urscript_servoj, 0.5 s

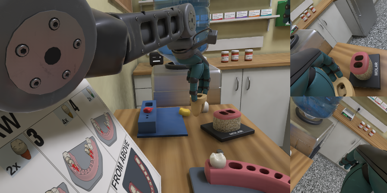R joints 30 19 -26 105 13 -90 29, 590 -160 344, 0 0 -100, 100 0 0, 96, tips 15 -12 123, 21 106 124, 4 106 125, -13 107 122. L joints 13 21 -28 95 26 -60 -3, 536 129 155, 0 0 -100, -86 51 0, 49, tips 15 -14 124, 23 -77 126, 6 -78 125, -10 -42 56. Torso joints 577. Base. Camera -13 237 323, 95 9 -29, 7 -99 -8
servoj([0.5267, 0.3248, -0.4555, 1.8329, 0.2339, -1.5771, 0.5065]) # right
rq_move(0) # right
set_thumb([0.015, -0.012, 0.123]) # right
set_index([0.021, 0.106, 0.124]) # right
set_middle([0.004, 0.106, 0.125]) # right
set_ring([-0.013, 0.107, 0.122]) # right
servoj([0.2292, 0.3607, -0.4844, 1.6586, 0.4599, -1.0475, -0.0564]) # left
rq_move(125) # left
set_thumb([0.015, -0.014, 0.124]) # left
set_index([0.023, -0.077, 0.126]) # left
set_middle([0.006, -0.078, 0.125]) # left
set_ring([-0.010, -0.042, 0.056]) # left
set_torso([0.577])
set_base([0.000, 0.000, 0.0000])

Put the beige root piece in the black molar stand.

servoj([0.5268, 0.3250, -0.4548, 1.8326, 0.2349, -1.5769, 0.5060]) # right
servoj([0.4061, 0.3297, -0.5845, 1.4751, 0.7268, -1.0472, -0.4012]) # left
rq_move(164) # left
set_thumb([0.016, -0.031, 0.122]) # left
set_index([0.023, -0.068, 0.124]) # left
set_middle([0.006, -0.069, 0.123]) # left
